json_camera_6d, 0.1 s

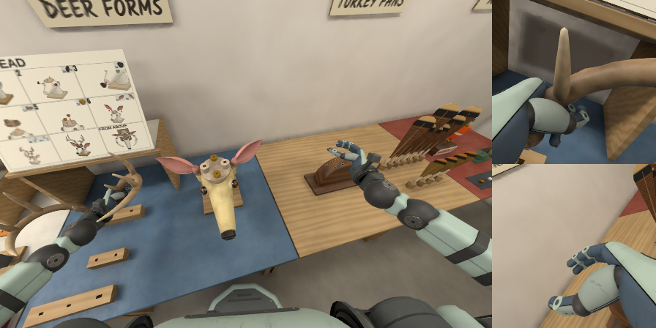R 307 -57 559, -61 -49 62, 79 -38 48, 46, tips 13 10 105, 20 69 106, 5 68 106, -8 34 56. L -422 92 625, 61 -25 75, 75 49 -45, 0, tips 21 -43 97, 17 -31 63, 3 -26 57, -11 -20 70. Base. Head -3 48. Camera 670, 0 -66 -75
{"right": {"position": [0.307, -0.057, 0.559], "rotation": [-0.001, -0.783, -0.622, 0.789, -0.383, 0.480], "gripper": 0.046, "thumb": [0.013, 0.010, 0.105], "index": [0.020, 0.069, 0.106], "middle": [0.005, 0.068, 0.106], "ring": [-0.008, 0.034, 0.056]}, "left": {"position": [-0.422, 0.092, 0.625], "rotation": [0.254, -0.839, -0.481, 0.748, 0.486, -0.452], "gripper": 0.000, "thumb": [0.021, -0.043, 0.097], "index": [0.017, -0.031, 0.063], "middle": [0.003, -0.026, 0.057], "ring": [-0.011, -0.020, 0.070]}, "base": [0.000, 0.000, 0.000], "head": [-0.054, 0.841]}

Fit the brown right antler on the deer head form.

{"right": {"position": [0.307, -0.057, 0.559], "rotation": [0.001, -0.783, -0.622, 0.789, -0.382, 0.481], "gripper": 0.046, "thumb": [0.013, 0.010, 0.105], "index": [0.020, 0.069, 0.106], "middle": [0.005, 0.068, 0.106], "ring": [-0.008, 0.034, 0.055]}, "left": {"position": [-0.412, 0.073, 0.603], "rotation": [0.251, -0.842, -0.477, 0.736, 0.486, -0.470], "gripper": 0.000, "thumb": [0.022, -0.045, 0.096], "index": [0.017, -0.030, 0.062], "middle": [0.003, -0.026, 0.056], "ring": [-0.011, -0.020, 0.069]}, "base": [0.000, 0.000, 0.000], "head": [-0.054, 0.841]}
